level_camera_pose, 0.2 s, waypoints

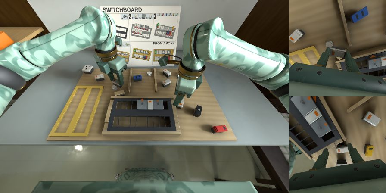R 130 315 225, -1 100 0, 30 0 95, 57. L -127 315 315, 0 100 2, 86 1 -51, 44. Base. Head 0 54. Camera 1199, 0 81 58, 100 0 0
R533579306499600500530500595057 L468579329500600502586501449044 B500500500 E500500

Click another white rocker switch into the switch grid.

R539580307500600500536500593057 L469578315501600501565500424035
